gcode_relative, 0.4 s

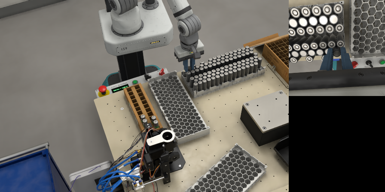R 472 197 81, 0 0 -100, 14 -99 0, 17. Camera 1484 -107 1144, -65 6 -76, 21 97 -9

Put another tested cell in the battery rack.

G91 G1 X0.0 Y0.0 Z0.0 A0.0 B0.0 C0.0 S31.8
